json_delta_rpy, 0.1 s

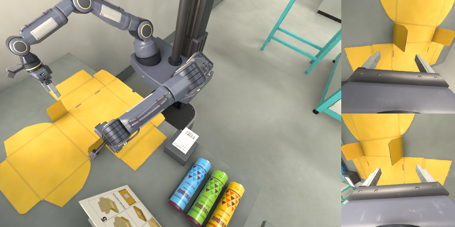R 623 -223 141, 1 43 -90, -2 -90 -43, 98. L 629 134 141, -1 -43 -90, -2 -90 43, 97. Base. Camera 785 490 927, -47 -26 -84, -62 78 11

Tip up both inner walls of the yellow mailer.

{"right": {"position": {"x": -17.0, "y": -14.3, "z": -6.3}, "rotation": {"roll": -2.6, "pitch": 0.1, "yaw": 0.2}}, "left": {"position": {"x": -16.2, "y": 15.1, "z": -6.1}, "rotation": {"roll": 2.7, "pitch": 0.1, "yaw": 0.1}}}
